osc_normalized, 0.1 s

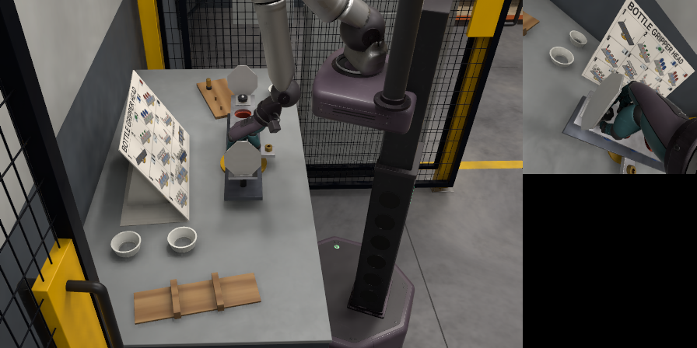R 307 232 149, 0 0 -100, 94 33 0, 20, tips 15 22 124, 15 71 126, 6 45 70, -10 42 62, -22 41 56. Base. Camera -146 1282 1033, 27 -72 -63, -93 -36 0

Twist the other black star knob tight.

[0.000, 0.000, 0.000, 0.000, 0.000, 0.000, 0.56, -0.042, 0.014, 0.000, 0.043, -0.011, -0.001, 0.000, 0.000, 0.000, 0.000, 0.000, 0.000, 0.000, 0.000, 0.000, 0.000, 0.000, 0.000]
